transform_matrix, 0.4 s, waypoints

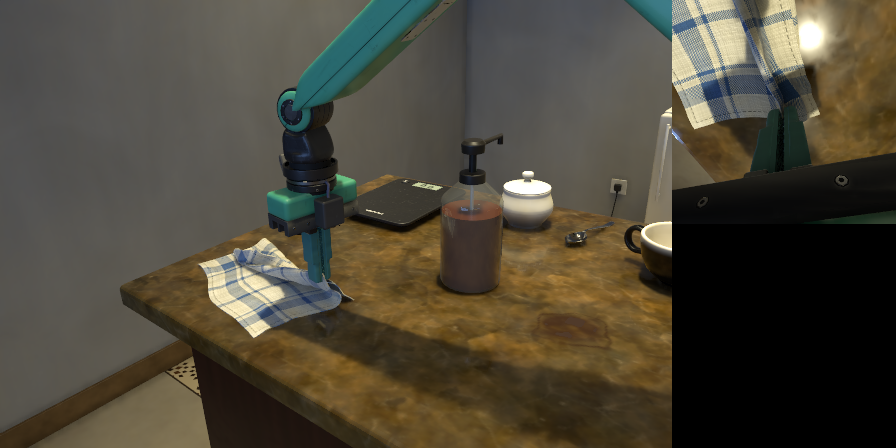R 527 97 1050, 0 0 -100, -17 -99 0, 3. Camera 38 559 1386, 65 -66 -37, -73 -68 -7
matrix: 0.985 -0.172 0.002 0.527 -0.172 -0.985 0.000 0.097 0.002 -0.001 -1.000 1.050; gripper: 0.003

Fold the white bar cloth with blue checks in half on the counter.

matrix: 0.985 -0.173 0.001 0.528 -0.173 -0.985 0.000 0.110 0.001 -0.001 -1.000 1.035; gripper: 0.006
